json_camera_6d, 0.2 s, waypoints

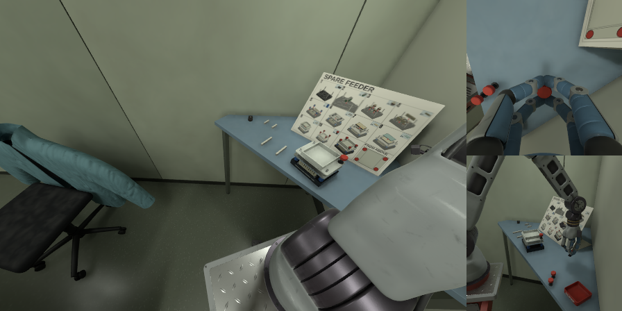R 592 106 508, 0 69 73, 68 -54 50, 0, tips 18 -5 145, 18 5 146, -18 5 146, -18 -5 146. Base. Camera 527, 0 -69 -73
{"arm": {"position": [0.592, 0.106, 0.508], "rotation": [-0.736, -0.490, 0.467, 0.677, -0.537, 0.503], "gripper": 0.000, "thumb": [0.018, -0.005, 0.145], "index": [0.018, 0.005, 0.146], "middle": [-0.018, 0.005, 0.146], "ring": [-0.018, -0.005, 0.146]}, "base": [0.000, 0.000, 0.000]}

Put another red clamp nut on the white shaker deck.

{"arm": {"position": [0.566, 0.096, 0.510], "rotation": [-0.913, -0.295, 0.282, 0.408, -0.666, 0.625], "gripper": 0.000, "thumb": [0.018, 0.017, 0.133], "index": [0.018, -0.028, 0.125], "middle": [-0.018, -0.027, 0.125], "ring": [-0.018, 0.027, 0.125]}, "base": [0.000, 0.000, 0.000]}
